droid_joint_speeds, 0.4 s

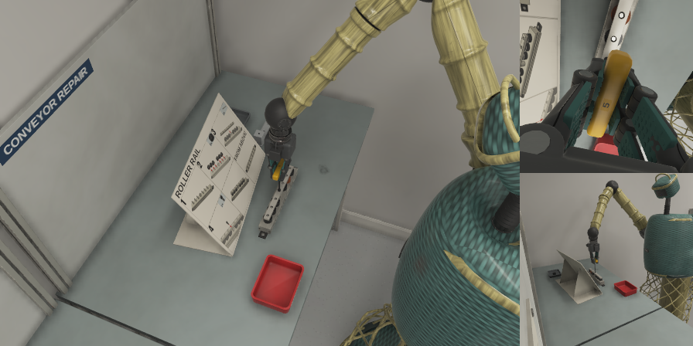R joints 144 13 27 118 141 39 123, 626 -78 1021, -1 3 -100, -97 -25 1, 16. Torso joints 664. Base. Camera 141 669 2128, 37 -50 -78, -82 -58 -2

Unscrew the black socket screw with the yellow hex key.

[-0.15, 0.23, 0.23, -0.02, -0.36, 0.24, -0.98, 1.00, 0.001, 0.000, 0.000, 0.000]
